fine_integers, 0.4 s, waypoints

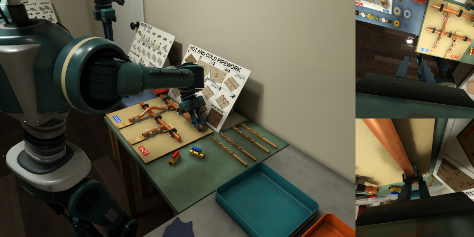R 490 -290 38, -27 -61 -75, 92 -40 0, 19. L 443 150 363, 0 0 -100, -40 -92 0, 30. Base. Camera -301 -658 683, 70 43 -58, 53 -85 1
49008,-28950,3827,21953,14334,-8363,1857,44333,15047,36329,-30748,6405,-37,3032,0,0,0

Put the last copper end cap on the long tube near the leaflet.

49119,-28773,3836,22024,14461,-8251,3357,44375,15088,36303,-30753,6422,-20,3032,4,4,2
